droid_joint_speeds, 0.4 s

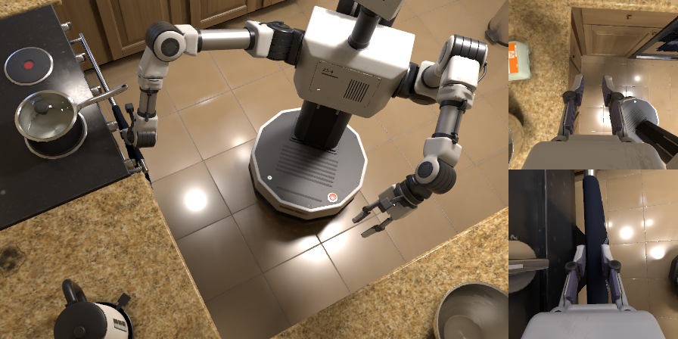R joints 126 51 92 -87 -64 -15, 407 -672 772, -34 -53 -78, -69 70 -18, 23. L joints 158 -3 82 36 -52 -60, 646 126 1194, 44 -44 -79, -71 -71 0, 30. Torso joints 561. Camera 1111 -108 2317, -42 -6 -91, -29 95 8

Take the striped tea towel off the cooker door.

[0.04, 0.02, 0.02, -0.02, -0.03, 0.00, 0.79, 0.00, 0.00, 0.00, 0.00, 0.00, 0.00, 0.69, 0.000]
